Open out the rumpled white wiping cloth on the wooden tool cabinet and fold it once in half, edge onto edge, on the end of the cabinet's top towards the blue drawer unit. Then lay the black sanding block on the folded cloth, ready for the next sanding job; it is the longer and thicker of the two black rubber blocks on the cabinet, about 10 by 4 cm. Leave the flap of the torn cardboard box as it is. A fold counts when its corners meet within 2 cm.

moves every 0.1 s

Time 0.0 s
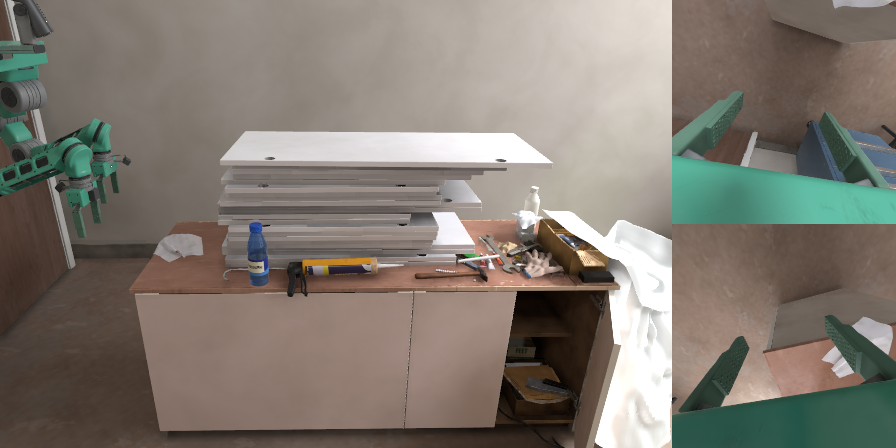C523 R303657620500600500498500600104e213617604 L288658697500600500502500400104e202622725

hold
B501498502
B503491508
B505482516
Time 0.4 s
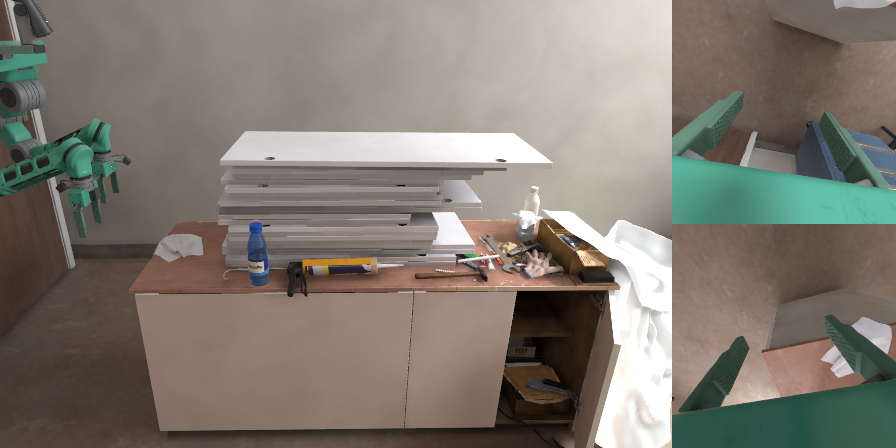C523 R305658620500600500497500600104e214617603 L288658697500600500504500400104e202622724

B508473524
B511465532
B514458538
B517452544
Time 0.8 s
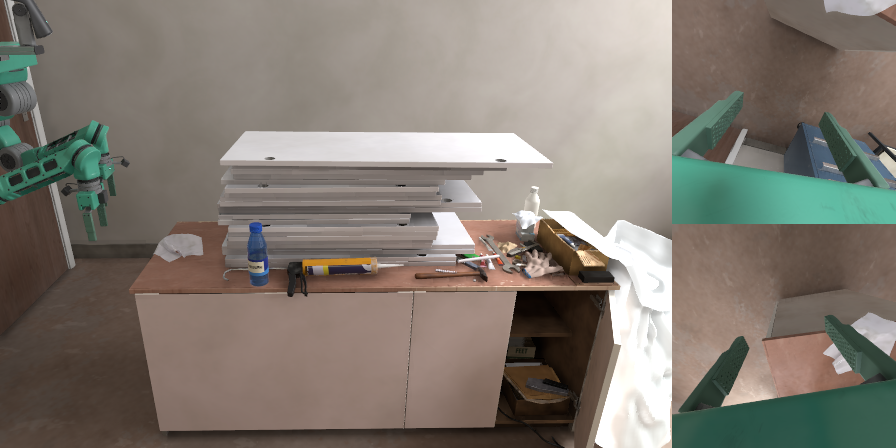C523 R314658613500600500486500599104e225617589 L290658688500600500514500401104e201622708

B519447549
B520443553
B521440556
B523437558
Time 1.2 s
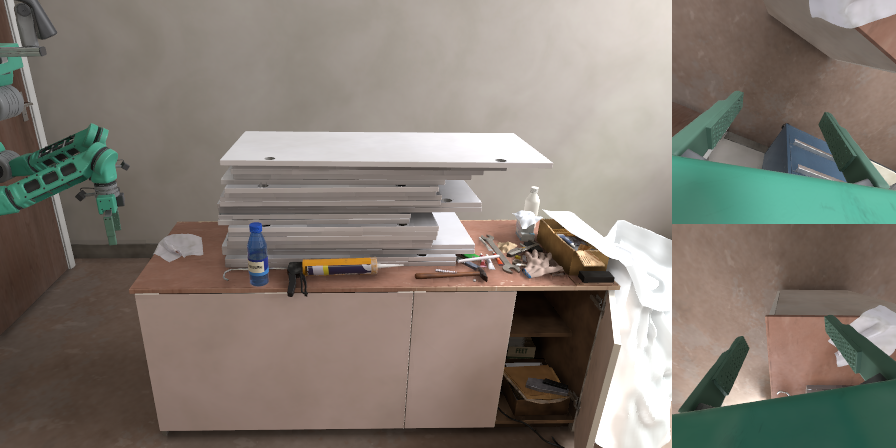C523 R332658606500600500470500595104e247617567 L295658675500600500530500405104e204622681

B524436560
B523437559
B522438557
B521440556
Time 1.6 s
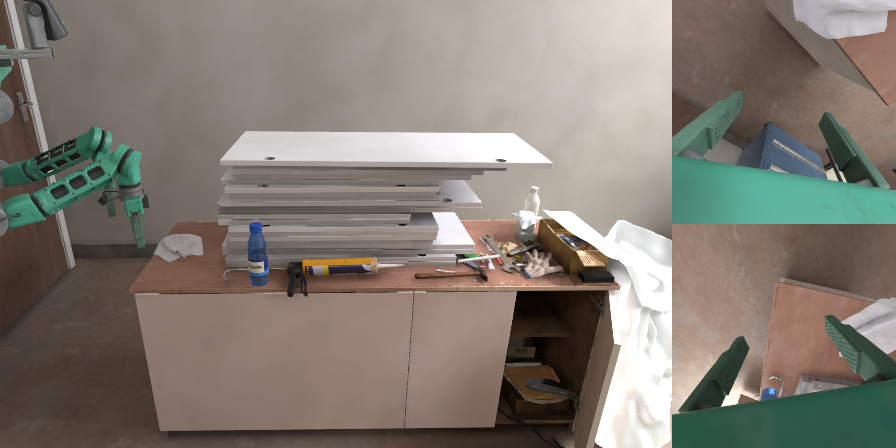C523 R352657601500600500453500588104e276617547 L304658662500600500547500412104e213622652

B519444552
B518448548
B516454542
B513461536
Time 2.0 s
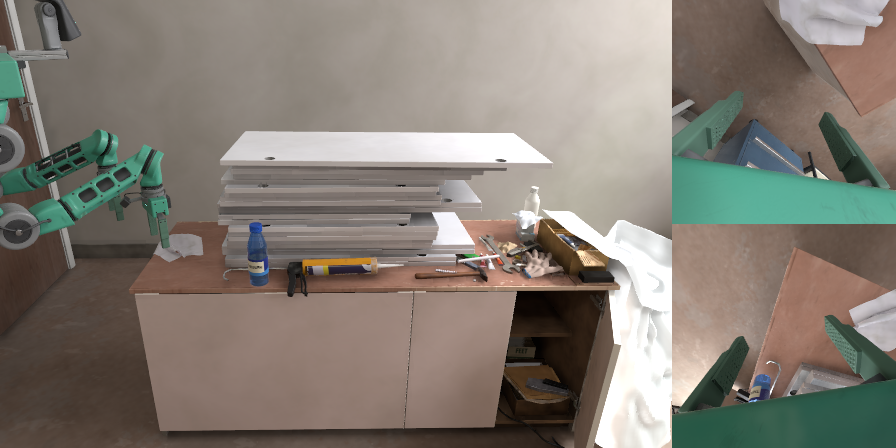C523 R369657599500600500441500581104e301617535 L312658653500600500559500419104e224622629

B510468529
B508476522
B505485514
B502493507
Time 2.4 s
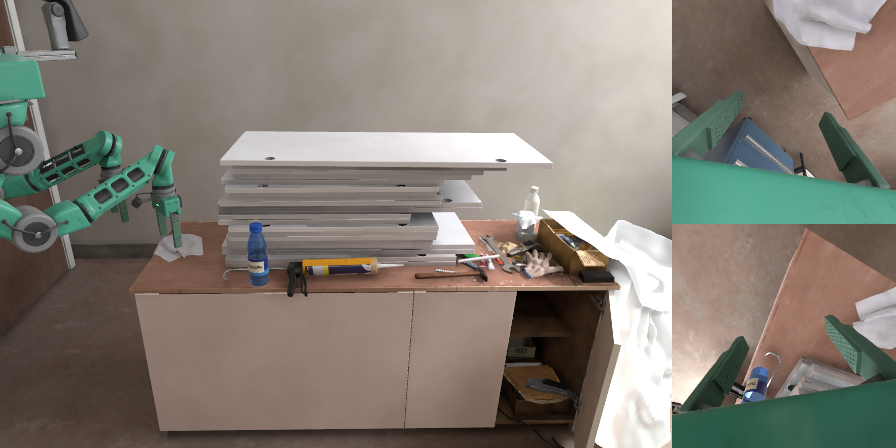C523 R376657599500600500436500577104e314617531 L316658649500600500564500423104e230622619

B499496506
B497491512
B495483523
B493474533
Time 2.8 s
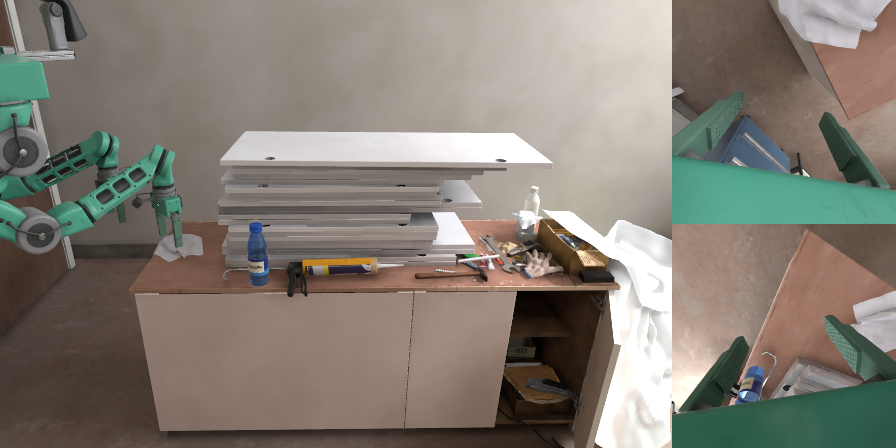C523 R376657600500600500433500574104e318617529 L313658647500600500568500426104e230622613

B491466543
B490460551
B489455559
B488450565
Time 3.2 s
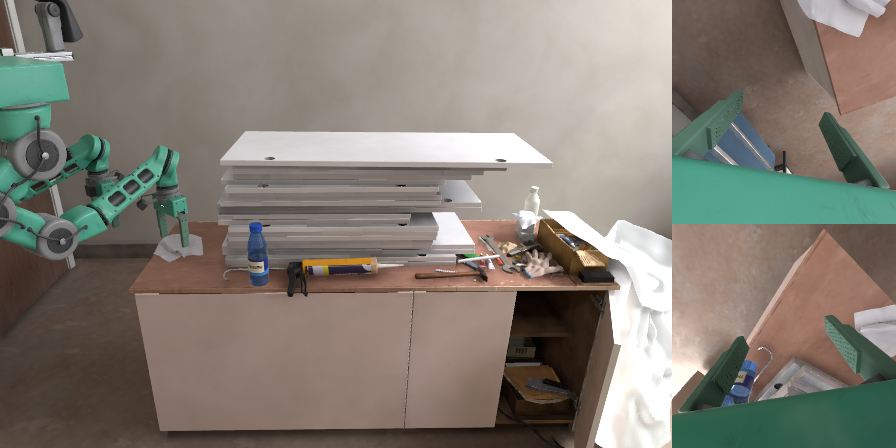C523 R379658599500600500421500562104e332617520 L310658635500600500579500438104e233622590

B487446571
B487443574
B486441576
B486440578
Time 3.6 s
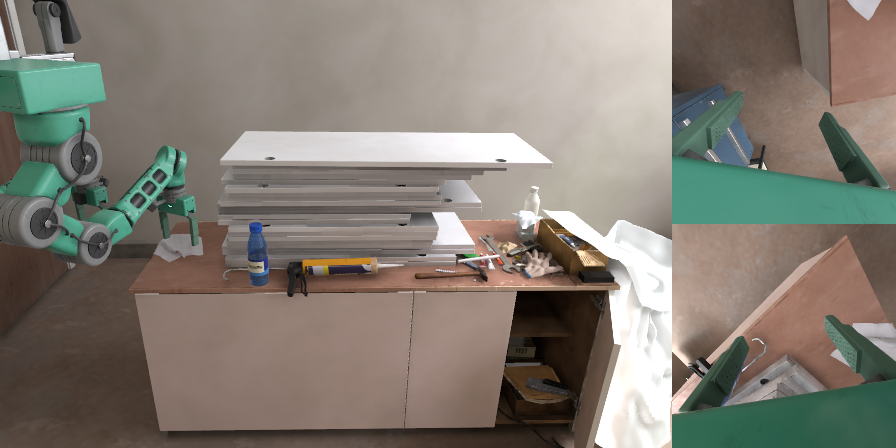C523 R384657598500600500409500542104e356617511 L309658618500600500591500458104e244622557

B487441577
B487441577
B487444574
B487447569
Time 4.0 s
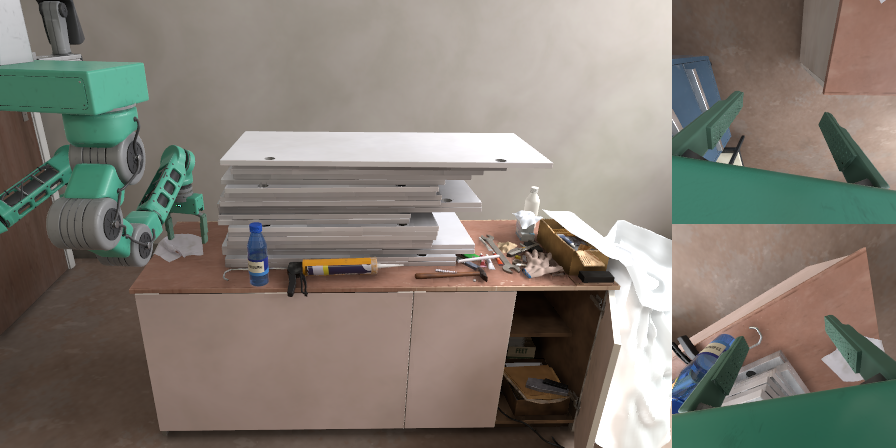C523 R390657600500600500402500520104e382617508 L311658601500600500598500480104e262622527

B488453562
B489457556
B491464548
B492471539
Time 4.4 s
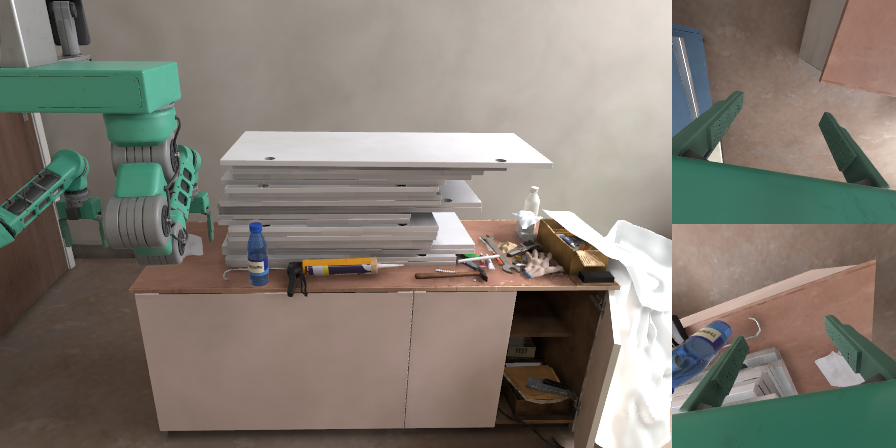C523 R393657601500600500400500504104e402617510 L316658590500600500600500497104e280622507

B494478529
B496485520
B498493509
hold
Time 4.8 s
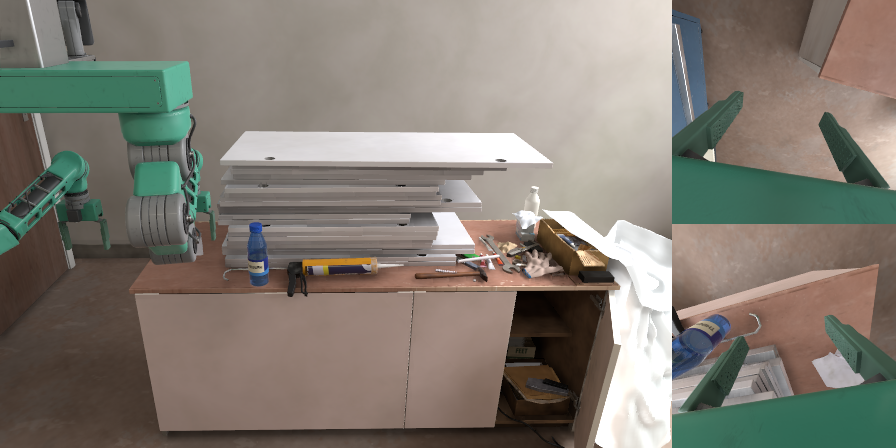C523 R394657602500600500400500499104e409617512 L317658587500600500600500502104e288622501

hold
hold
hold
R499501502500497500460 L504502505500502500460
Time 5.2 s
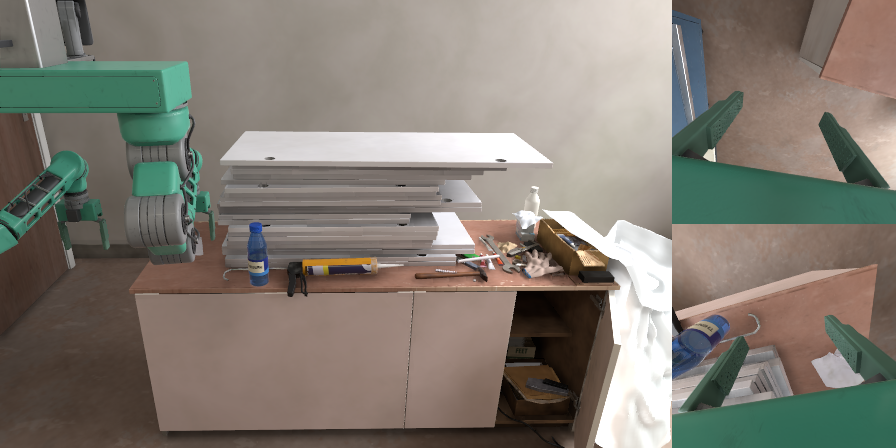C523 R393657602500600500400500498104e409617512 L317658587500600500600500501104e288622501

R496503506500493500460 L507505510501504500460
R494506511500488500460e498508511 L512509518501506499460e502503505
R493508513500484500500 L516512523502509499500
R491509514500482500460 L518512526502510500500
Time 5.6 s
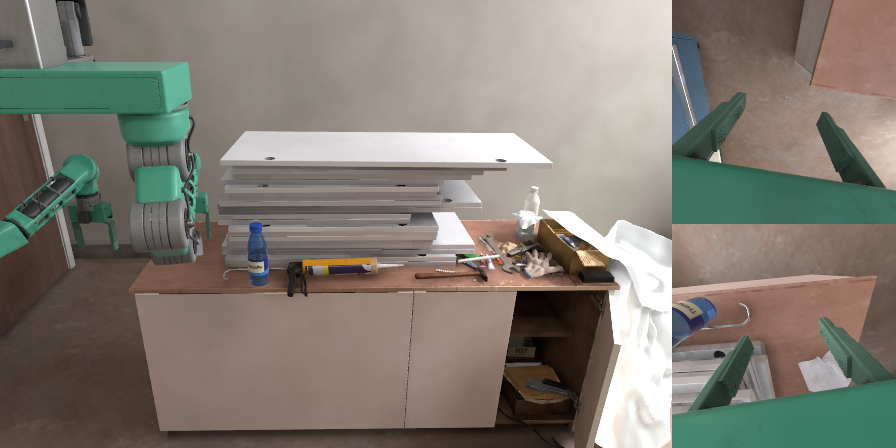C523 R390660607500600500402500478085e408620516 L323662595501600502599499490092e290623507

R491509515500481500460 L519512527502510499460
R491509515500481500460 L519513527502510499460
R491509515501482500460 L518513527503510499460
R491509515501482500466 L519514526503511499460
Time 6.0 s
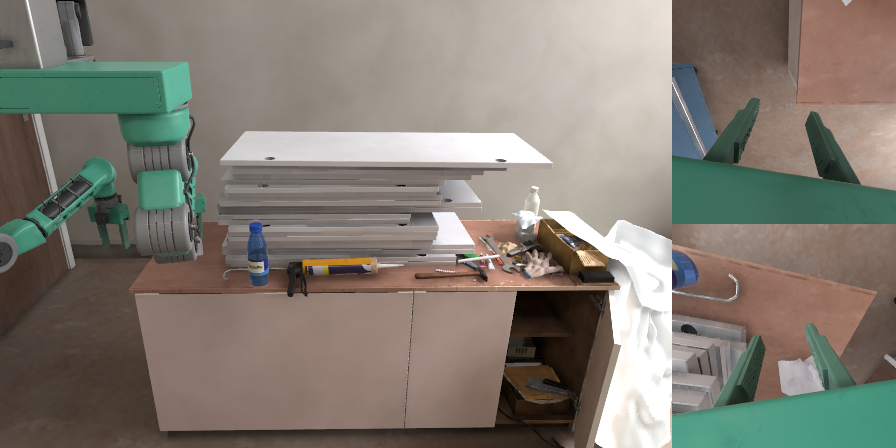C523 R386665613500600500413500451049e406622523 L331668607502600504597499475057e294626518

R491509515500481500500 L519514526502511499467
R491509515500481500500 L519513527502510499500
R491509515500482501500 L518513527503510499500
R491509514500482501500 L518513526503510499500
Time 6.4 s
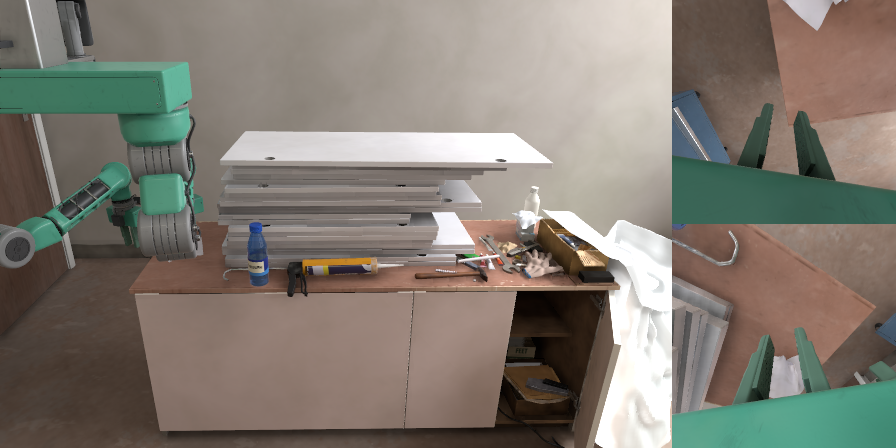C523 R382669620500600499430500429028e405624529 L339674618504600506592499460028e298627528

R491509514500482500500 L519513526502510499500
R491509515501482500500 L519513526502510499500
R492509516501481500500 L518514525503510499500
R494508518500481500500 L515514520502509499500
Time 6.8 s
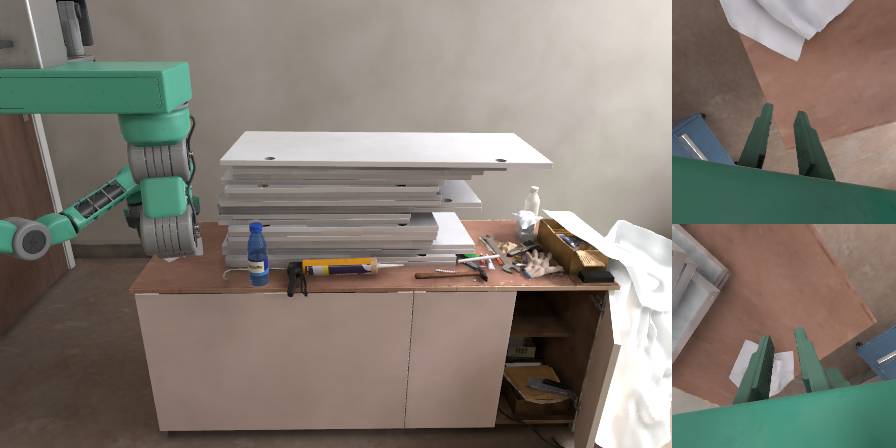C523 R379673627500600500453500412028e403625536 L347680629506599508584499446028e303627538

R496508520500481500500 L512514516502507499500
R498508523501482500500 L509514513502505499500
R500508523500482500500 L507514509501504499500
R501508523500482500500 L507514508501504499500
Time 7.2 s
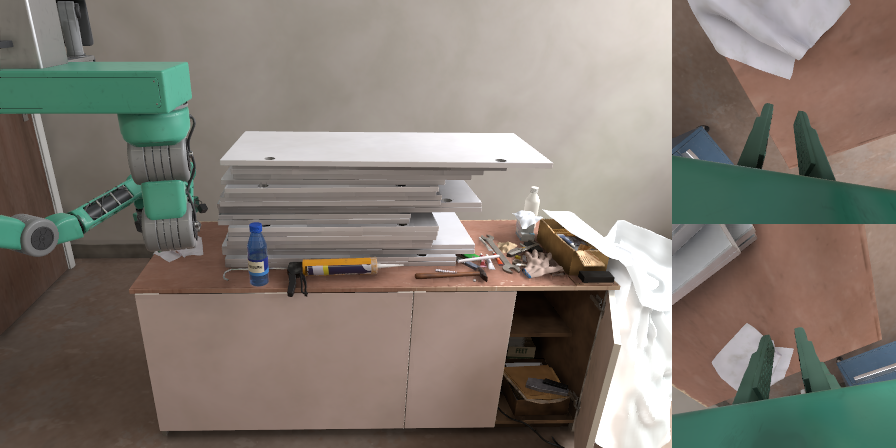C523 R378676637501600499480499402028e401625545 L351686634508599509580499440028e306627543

R500507524501482500500 L507514509501504500500
R500507524501481500500 L507514509501504500500
R500507524500481500500 L507514509501504499500
R501507524500482500500 L507514508501503499500
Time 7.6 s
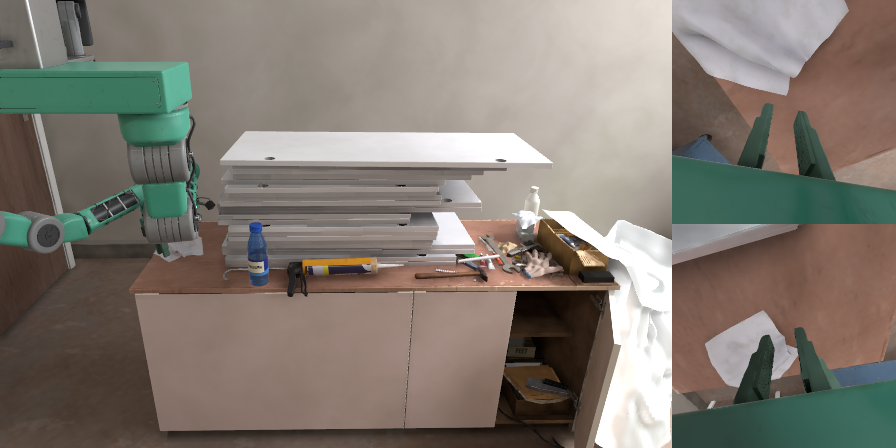C523 R378680647501600499509499400028e399622555 L354693638509599510576499435028e308626546

R500507523501483501500 L506513508501503500500
R500506517501487500500 L505511506501503500500
R501504511501491500500 L504507504
R500502505 L501503501500501500500
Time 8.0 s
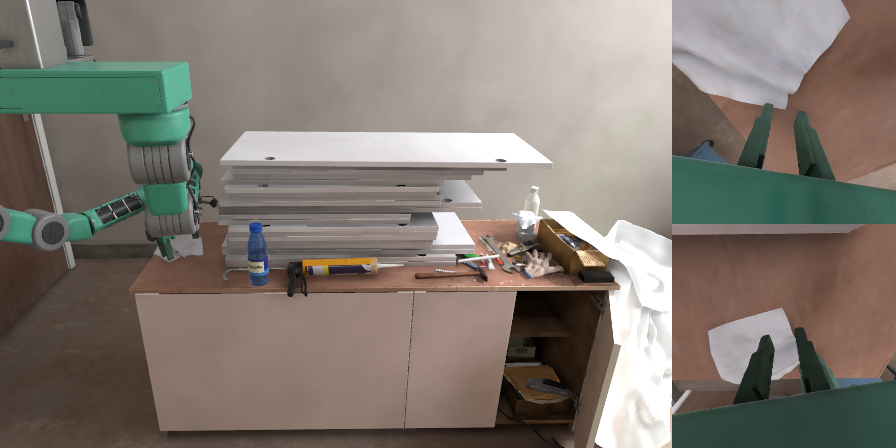C523 R378682654500600500526500403028e398620561 L356697641509599510574500433028e309626549

hold
R500500500500500500500 L500500500
hold
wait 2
L500502501
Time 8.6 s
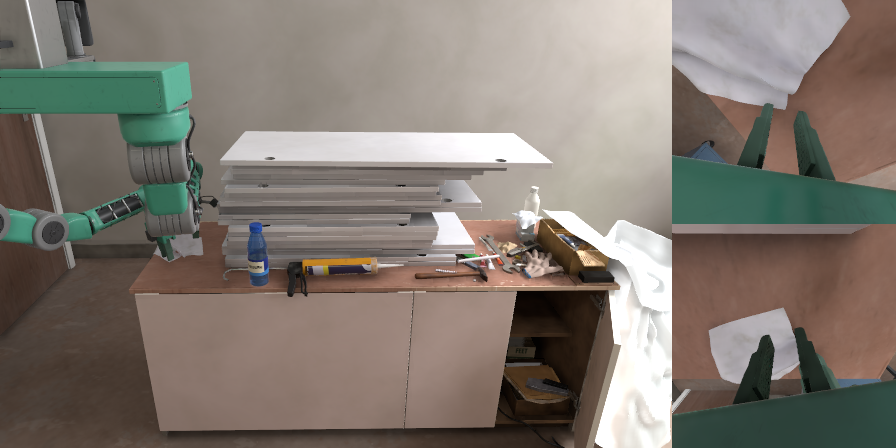C523 R378682654500600500527500404028e398619562 L356697641509599510574500432028e310626549

L500504502
L500505503
L500505503
L500504503
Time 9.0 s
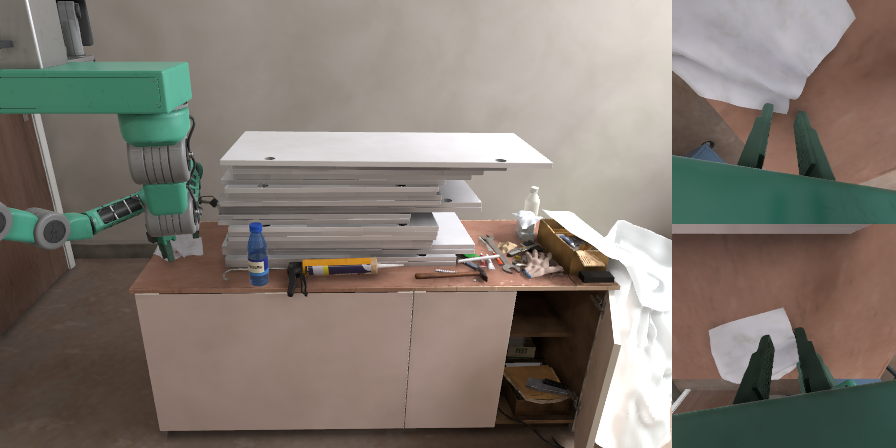C523 R378682654500600500527500404028e398620562 L356699642509599510574500432028e310625551

L500504502
L500505501
L500506500
L500505500
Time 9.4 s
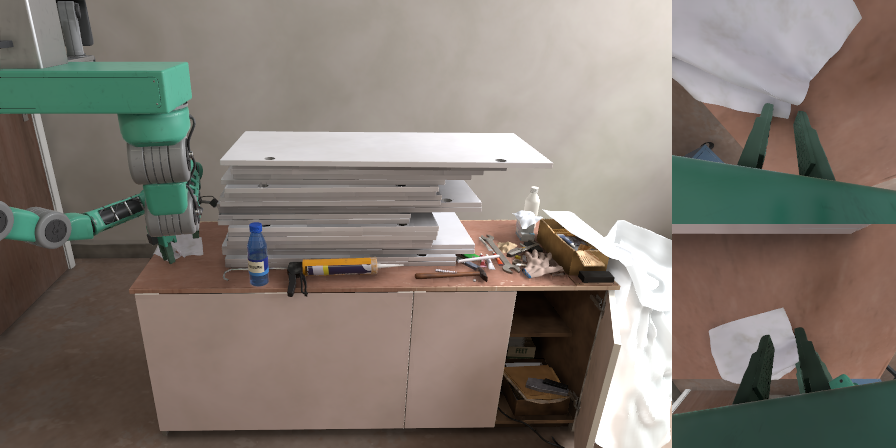C523 R378682654500600500527500404028e398620562 L356701643509599510574500433028e310625551

L500500499
hold
L500500500
hold
hold
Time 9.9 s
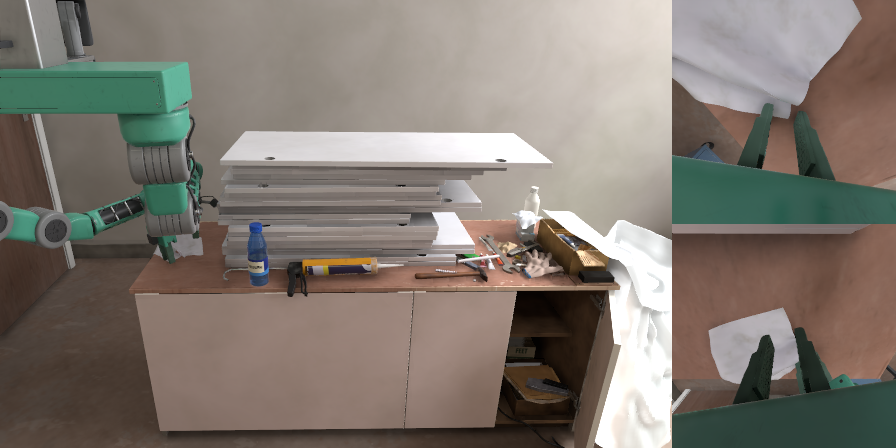C523 R378682654500600500527500404028e398620562 L356701643509599510574500432028e310625551

hold
L500501500
L500503500501500499492
hold
L499504499500500500485
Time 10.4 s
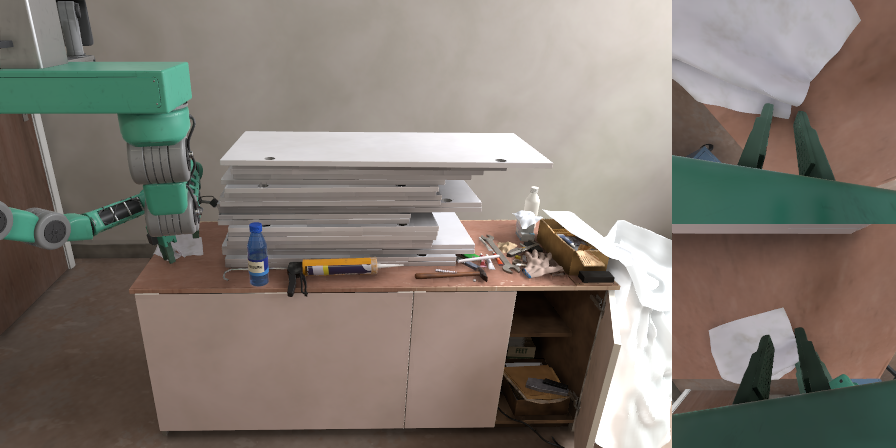C523 R378682654500600500527500404028e398619562 L356701643510599511574500433027e310626551

L499505499
L500505499499500500476
L500504499
L500504499
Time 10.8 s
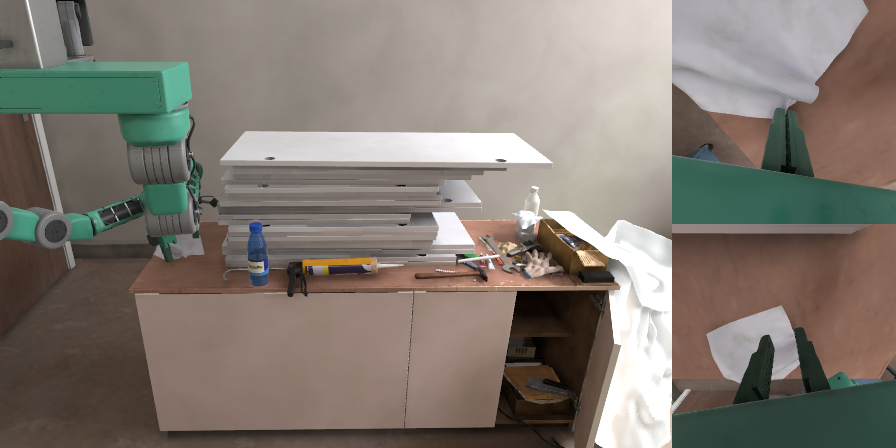C523 R378682654500600500527500404028e398620562 L356702643510599511574500433002e310626551

hold
hold
hold
hold
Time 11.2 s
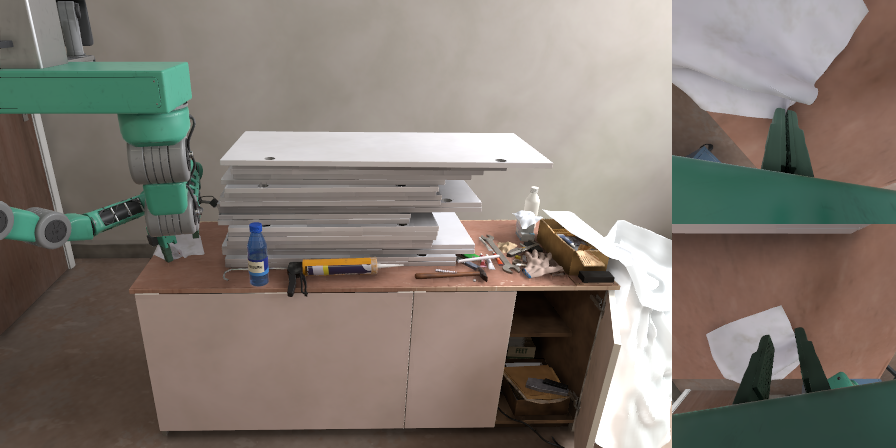C523 R378682654500600500527500404028e398620562 L356702643510599511574500433001e310626551

R500501500 L500502499500503500500
R500503500 L499501499501507499500
R500505499 L497499499502511497500
R500507499 L496498499502515496500
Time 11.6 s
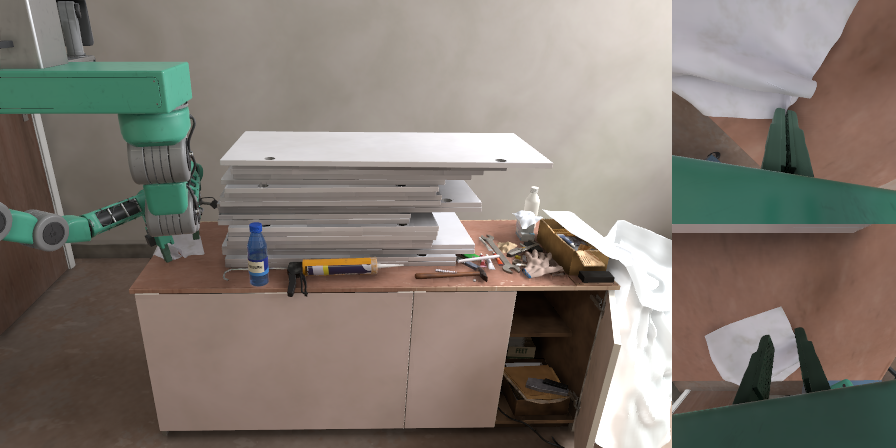C523 R378683654500600500527500404028e398620562 L355702643514598511565499424001e309627550

R499507500 L496496499503517496500
R499507501 L496494500503518495500
R500509500 L495494500503517495500
R500513500 L494495499503516495500
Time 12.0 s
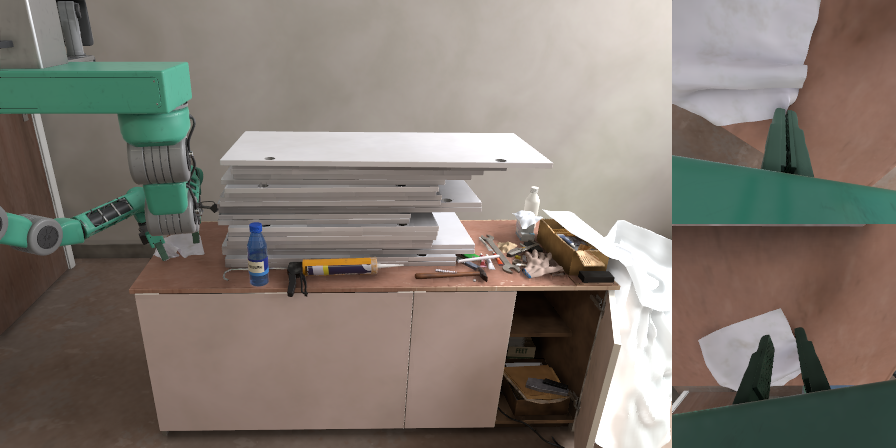C523 R378687654500600500527500404028e398620562 L353699642524597511542500409001e305629548

R500518500 L491496498502515495500
R500523500 L489496498502513495500
R500521500 L490496499501509496500
R499514500 L493498499501506497500
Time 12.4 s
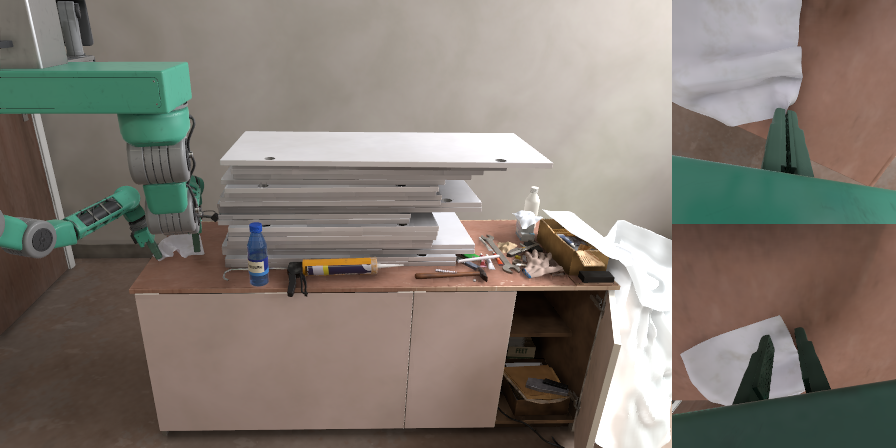C523 R378696654500600500527500404028e398622563 L349698642532594508526500404001e302630546

R500507500
hold
hold
L500500500
R500500501
